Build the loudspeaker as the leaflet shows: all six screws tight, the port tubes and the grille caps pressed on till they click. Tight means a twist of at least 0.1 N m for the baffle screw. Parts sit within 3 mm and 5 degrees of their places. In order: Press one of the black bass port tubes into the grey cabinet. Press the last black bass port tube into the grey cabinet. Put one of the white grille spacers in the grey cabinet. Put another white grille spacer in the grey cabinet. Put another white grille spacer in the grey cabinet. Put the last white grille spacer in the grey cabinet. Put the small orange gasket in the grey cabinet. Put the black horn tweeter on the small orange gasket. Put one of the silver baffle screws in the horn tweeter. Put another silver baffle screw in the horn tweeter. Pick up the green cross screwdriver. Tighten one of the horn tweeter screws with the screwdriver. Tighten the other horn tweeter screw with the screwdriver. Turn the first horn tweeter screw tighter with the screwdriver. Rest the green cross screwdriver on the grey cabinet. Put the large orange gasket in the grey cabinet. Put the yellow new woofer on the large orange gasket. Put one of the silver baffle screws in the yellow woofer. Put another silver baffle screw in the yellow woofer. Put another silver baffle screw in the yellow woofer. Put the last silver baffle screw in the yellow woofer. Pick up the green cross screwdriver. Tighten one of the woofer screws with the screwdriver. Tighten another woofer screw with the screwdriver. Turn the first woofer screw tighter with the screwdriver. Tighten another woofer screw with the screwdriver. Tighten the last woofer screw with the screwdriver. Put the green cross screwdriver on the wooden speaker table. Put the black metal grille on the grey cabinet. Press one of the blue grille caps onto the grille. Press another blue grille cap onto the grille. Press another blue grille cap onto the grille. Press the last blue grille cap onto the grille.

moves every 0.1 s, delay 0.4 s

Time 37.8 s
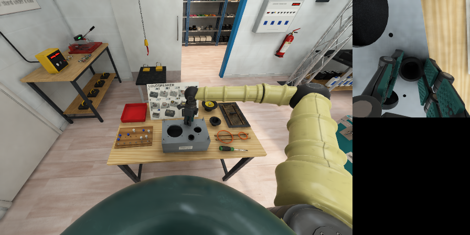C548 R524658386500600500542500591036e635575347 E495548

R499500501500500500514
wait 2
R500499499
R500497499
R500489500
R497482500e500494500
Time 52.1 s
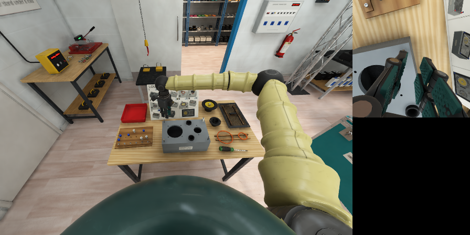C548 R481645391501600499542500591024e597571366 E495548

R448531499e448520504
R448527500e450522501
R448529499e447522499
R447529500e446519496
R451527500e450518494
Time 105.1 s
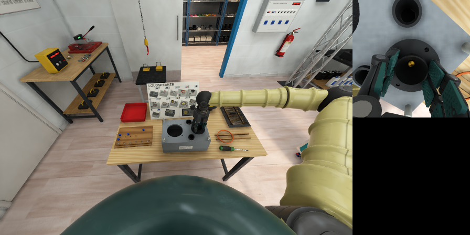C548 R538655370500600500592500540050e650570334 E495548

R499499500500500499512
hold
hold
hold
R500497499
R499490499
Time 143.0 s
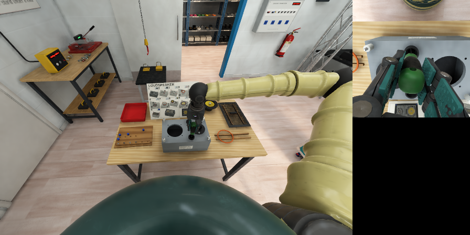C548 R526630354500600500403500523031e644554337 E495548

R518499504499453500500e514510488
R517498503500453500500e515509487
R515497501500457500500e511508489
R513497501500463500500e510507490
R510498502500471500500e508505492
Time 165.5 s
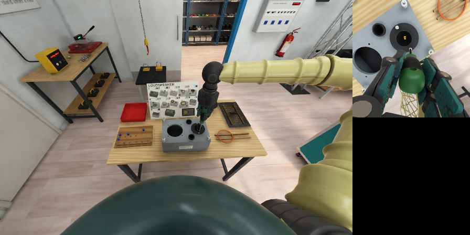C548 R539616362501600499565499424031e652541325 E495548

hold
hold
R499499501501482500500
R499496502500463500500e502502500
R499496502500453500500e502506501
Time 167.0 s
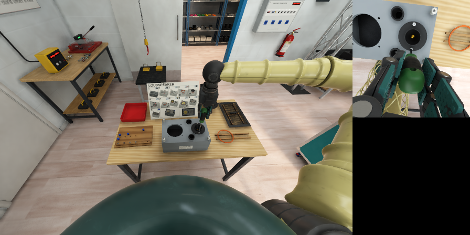C548 R539615362500600500600500498030e653544325 E495548

R498499498500448500500
R498500498500448500500e500507502
R498500498500448500500
R499500498500447500500e501507501
R500499498500447500500
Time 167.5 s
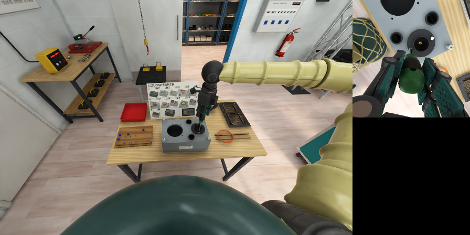C548 R538615362500600500558500582030e652547326 E495548

R500500498500448500500e500507501
R500500498500448500500
R500500499500447500500e501505500
R501499499500447500500
R501500499500448500500e501507500
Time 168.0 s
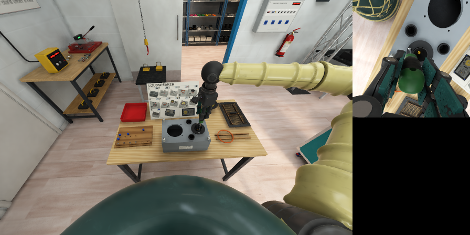C548 R537615361500600500465500593030e653550327 E495548

R501500499500448500500
R502500499499451500500e501507500
R501500500500469500500
R500502500500489500500
R499503500
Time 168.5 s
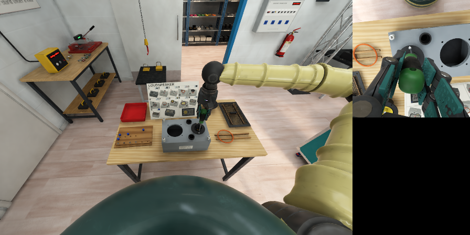C548 R538615360500600500403500523030e653553327 E495548

R499503500500503500500
R498502500500521500500
R498502500500541501500e500497499
R498502500501550501500e500498499
R498502500500552501500
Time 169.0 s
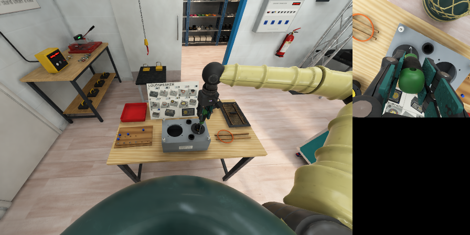C548 R538615360500600500403500476030e654555327 E495548

R498502501500552501500e499499500
R498502502500552501500
R498502502500552500500e500496500
R498502501501552500500
R498502501501552500500e499497500
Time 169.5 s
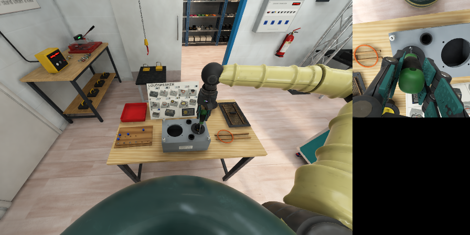C548 R538616360501600500409500543031e653552327 E495548

R500502501501552500500
R500502502501552501500e501498498
R500502501501552501500
R500502501500552500500e500497499
R500502501500552500500
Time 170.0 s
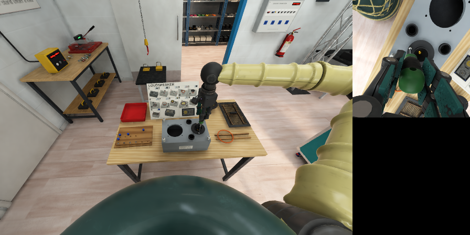C548 R537616361501600500482500598031e652550328 E495548

R500502501500552500500e500497499
R501502500500553500500
R501502499500552501500e502498497
R501502499501552501500
R500502499500552501500e502498497
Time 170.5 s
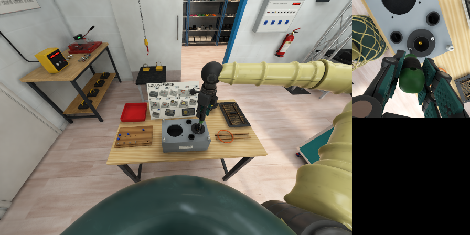C548 R538616362501600500570500572030e652547327 E495548

R500502499500552501500
R500502499500552501500e502498497
R500502499501552501500
R500502499501552501500e502498497
R499502498501552501500
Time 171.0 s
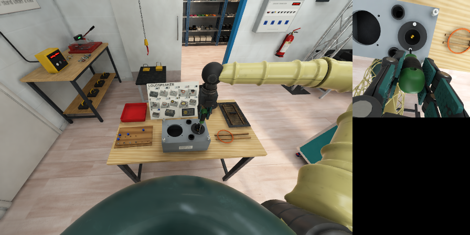C548 R539616362501600500599499484031e652545326 E495548

R499502498501552501500e501497497
R499502499501537501500
R499502500501517501500
R500502500
hold
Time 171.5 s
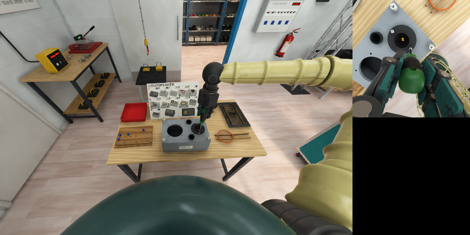C548 R539616361501600499545499411031e652542325 E495548

hold
R499499501501487500500
R499496501500469500500e502504500
R499496502500456500500e501506501
R499498501500451500500e501507502
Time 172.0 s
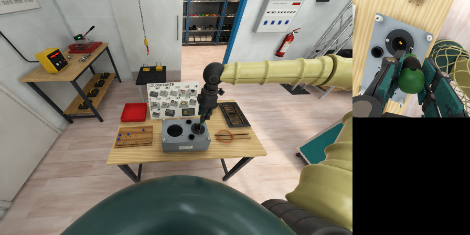C548 R539616361500600499513499401030e653541324 E495548

R499499501500449500500
R498500501500448500500e500504502
R497500500500447500500
R497500500500447500500e500507503
R497499500500447500500
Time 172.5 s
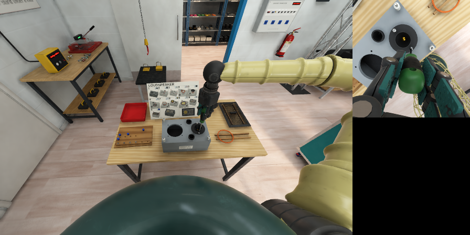C548 R539615362500600500565500424030e653543324 E495548

R498500500500448500500e499507503
R498500500500448500500
R498500499500448500500e500507502
R498499499500447500500
R498500499500447500500e500506502
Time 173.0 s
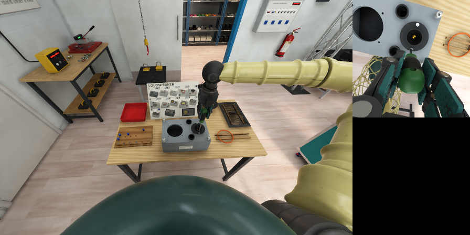C548 R538615362500600500599500512030e652545326 E495548

R498500498499448500500
R499500498499448500500e501506501
R499499498500447500500
R499500498500447500500e501507501
R500500498500448500500
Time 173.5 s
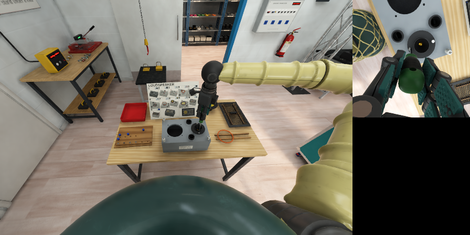C548 R538615362500600500546500589030e652548327 E495548

R500500498500448500500e502507500
R500500498500447500500
R501500498500448500500e502505499
R501499499500448500500
R501500499499448500500e502507500
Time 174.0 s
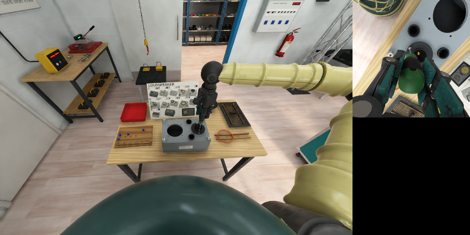C548 R537615361500600500452500588030e653551327 E495548

R501499500499448500500
R501501500500463500500
R501501500500484500500
R499502499
R499503500
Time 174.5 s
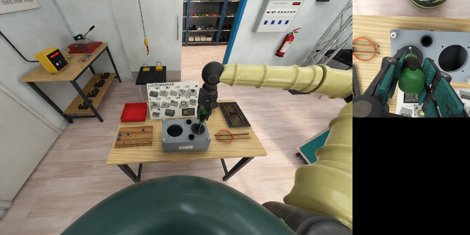C548 R538615360500600500400500510030e653554327 E495548

R498503500500515500500e500503501
R498502500500536501500
R498502500501548501500e499500500
R498502500500551501500
R498502501500552501500e500497499
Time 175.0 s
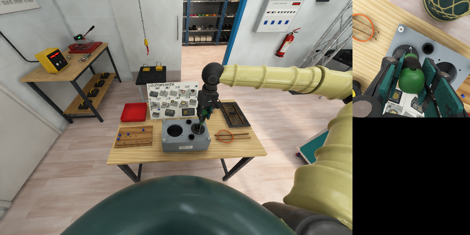C548 R538616360501600500403501477030e654554327 E495548

R498502502500552501500
R498502502500552500500e500496500
R498502501501552500500e498498501
R498502501501552500500
R499502502501552501500e499497499
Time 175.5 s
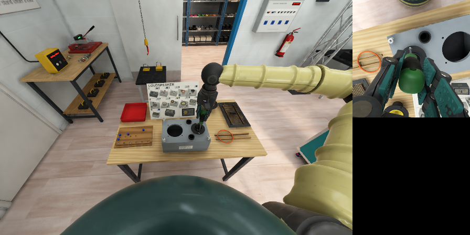C548 R538616361500600500416500554030e653553327 E495548

R500502502501552501500
R500502501501552500500e501499499
R500502501500552500500
R500502501500552500500
R501502500500552500500e501497498
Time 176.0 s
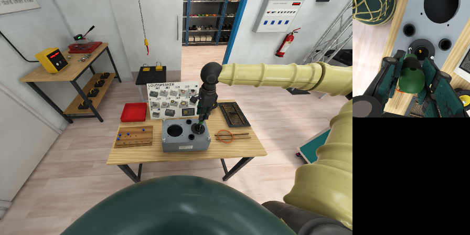C548 R537616362501600500495500600031e652550328 E495548

R501502500500552500500
R501502500500552501500e502498497
R500502499500552501500
R500502499500552501500e501497497
R500502499500552501500
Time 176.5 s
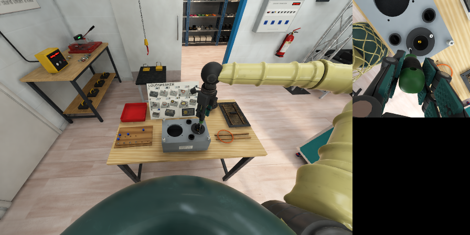C548 R538616362501600500579499562030e652548327 E495548

R500502499500552501500e502498497
R500502498501552501500
R500502498501552501500e502498497
R499502499501552501500
R499502499501552501500e501499498
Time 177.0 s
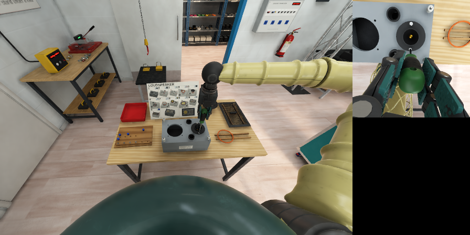C548 R539616362501600500596499471030e652544326 E495548

R499502499501543501500
R499501499501523501500
hold
R500501500
hold
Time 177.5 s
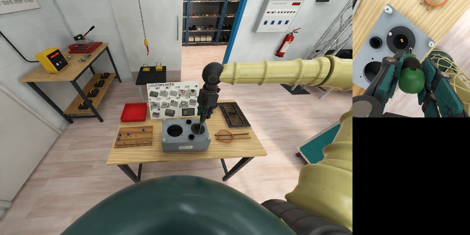C548 R539616361501600499532499405031e652542325 E495548

R500500500500499500500
R499497500500496500500
R499491500500493500500
R499484501501490500500
R499484502501484500500e501498498
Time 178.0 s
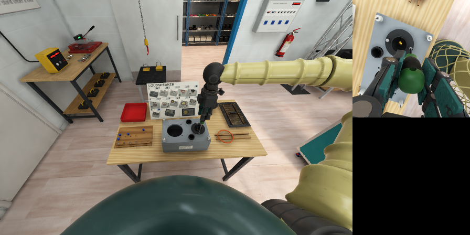C548 R540616361500600500513499401030e653542324 E495548

R499491504500472500500e500503501
R499498506499461500500e500505503
R500500508499454500500e499506504
R500499508500450500500e499507504
R499499507500449500500e499507504
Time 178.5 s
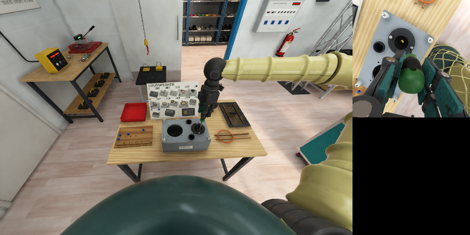C548 R539612361500600500526500403030e653541323 E495548

R499500507500449500500e499506504
R499500508500449500500e499506504
R499500509500449500500e499506504
R499500508500448500500e498506504
R499500507500448500500e499505503
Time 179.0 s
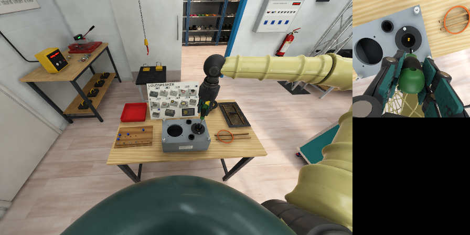C548 R539610365500600500591500458030e652544325 E495548

R499499507500449500500e500506503
R499499508500449500500e500506503
R499500508500449500500e500506503
R499500508500449500500e498506504
R499499508500449500500e499505503
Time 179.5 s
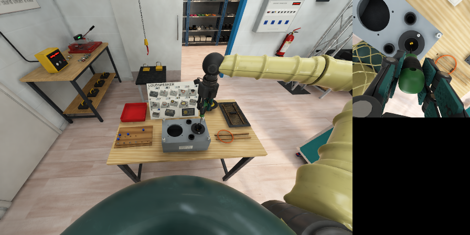C548 R539610370500600500586500551030e651547327 E495548

R499500508500448500500e499505503
R499500507500448500500e499505503
R499499507500449500500e499505503
R499499508500449500500e499505503
R500500508500449500500e498504503
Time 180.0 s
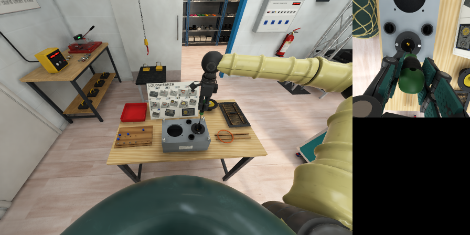C548 R539610374500600500509500600030e650550329 E495548

R499500507500449500500e499506503
R499500507500448500500e497506504
R499500508500448500500e499506503
R499500508500449501500e498506503
R499500507500449500500e498505503
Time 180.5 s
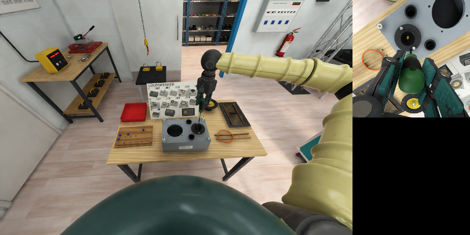C548 R539610379500600500424500565030e649553331 E495548

R500500507500450500500e498505503
R500500507500454500500e497503503
R499501506500460500500e497502503
R499501504500469500500e499504502
R500500503500478500500
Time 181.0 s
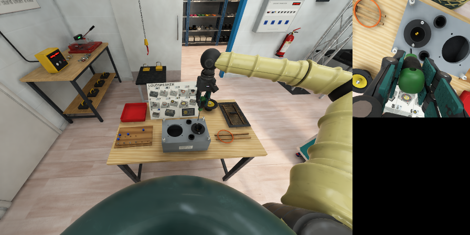C548 R539611383500600500403500475030e648556333 E495548

R500499501500489500500
R499499500
hold
R499500500500500500500
R499501496
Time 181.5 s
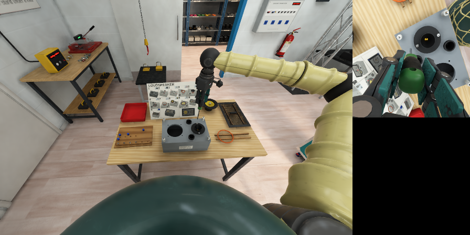C548 R539611386500600500439500421030e648558334 E495548

R498503486
R497505480
R498506486
R499506495
R499507501
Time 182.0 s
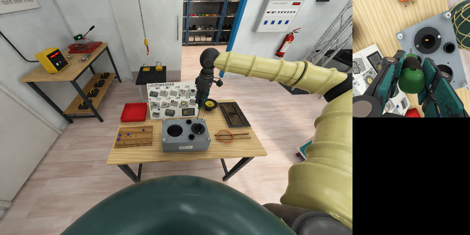C548 R539611385500600500441500419030e648558334 E495548

R499506501500506500500e500505501
R499503499500525500500e499503501
R499503499500543500500
R499503499500550500500e499497500
R497503500500551500500
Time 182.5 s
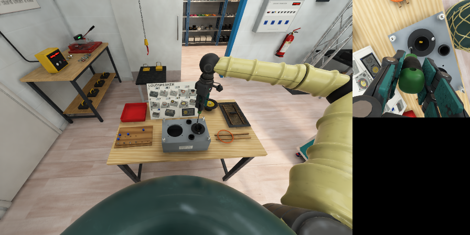C548 R538615380500600500441500419030e649558333 E495548

R497503500500552500500e497498502
R498502500500552500500
R498502500500552500500e498498501
R498502501500552500500
R498502501500552500500e499499501
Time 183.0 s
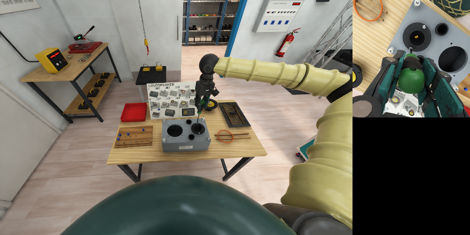C548 R537615380500600500403500477030e648557333 E495548

R498502501500552501500
R499502501500552501500e500497499
R499502502500551501500
R499502502500551500500e500499500
R499502502500552500500
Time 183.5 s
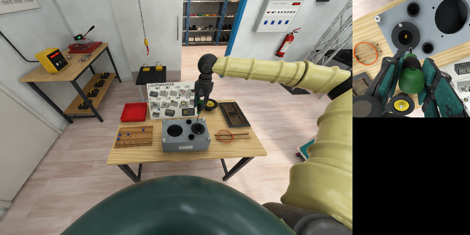C548 R537615380501600500425500567030e647555334 E495548

R500502502500552500500e501498499
R501502501501552500500
R501502501501551500500e501496498
R501502501500551500500
R500502501500552500500e500496499
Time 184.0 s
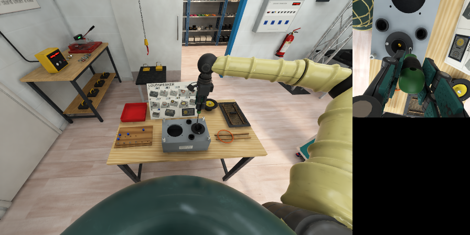C548 R536615381500600500511500599030e647552334 E495548

R500502500500552500500
R501502500501551500500e502498498
R501502499501551501500
R501502499501552501500e502498497
R500502499500552501500
